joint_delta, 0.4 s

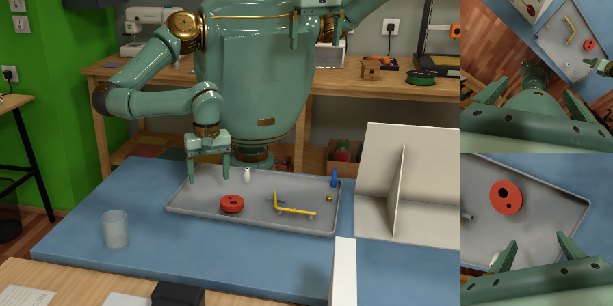R joints 53 53 -55 120 108 -122 99, 407 -252 881, 0 0 -100, 0 -100 0, 80. L joints 134 24 -88 111 -92 115 -130, 343 59 1194, 0 0 -100, 0 -100 0, 110. Torso joints 314. Base. Camera 1391 -465 1421, -87 24 -43, 27 96 -1

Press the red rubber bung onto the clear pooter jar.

R538467488457521479504500 B500500500
